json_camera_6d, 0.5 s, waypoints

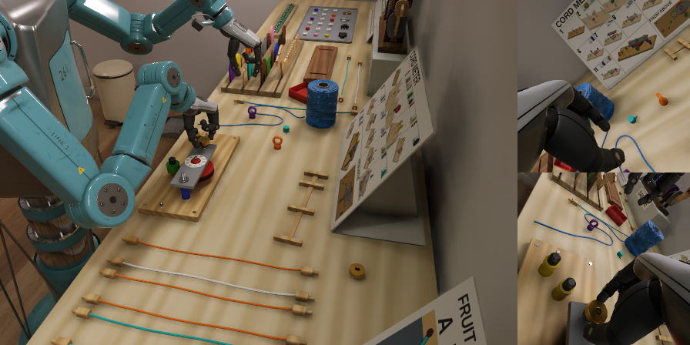R -134 -83 1055, 1 81 59, 70 -43 57, 19, tips 13 22 124, 17 69 126, 6 44 69. L -33 -272 1165, 1 81 59, -99 -6 11, 17, tips 15 -25 124, 15 -69 126, 7 -44 74. Base. Camera 643, -1 -81 -59
{"right": {"position": [-0.134, -0.083, 1.055], "rotation": [-0.716, -0.404, 0.568, 0.697, -0.431, 0.573], "gripper": 0.019, "thumb": [0.013, 0.022, 0.124], "index": [0.017, 0.069, 0.126], "middle": [0.006, 0.044, 0.069]}, "left": {"position": [-0.033, -0.272, 1.165], "rotation": [-0.123, 0.584, -0.802, -0.992, -0.063, 0.106], "gripper": 0.017, "thumb": [0.015, -0.025, 0.124], "index": [0.015, -0.069, 0.126], "middle": [0.007, -0.044, 0.074]}, "base": [0.000, 0.000, 0.000]}

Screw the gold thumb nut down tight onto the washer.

{"right": {"position": [-0.134, -0.083, 1.055], "rotation": [-0.716, -0.405, 0.569, 0.698, -0.431, 0.573], "gripper": 0.000, "thumb": [0.003, 0.037, 0.123], "index": [0.028, 0.054, 0.124], "middle": [0.006, 0.044, 0.068]}, "left": {"position": [-0.033, -0.272, 1.165], "rotation": [-0.123, 0.584, -0.802, -0.992, -0.063, 0.106], "gripper": 0.016, "thumb": [0.016, -0.025, 0.124], "index": [0.015, -0.069, 0.126], "middle": [0.007, -0.044, 0.074]}, "base": [0.000, 0.000, 0.000]}
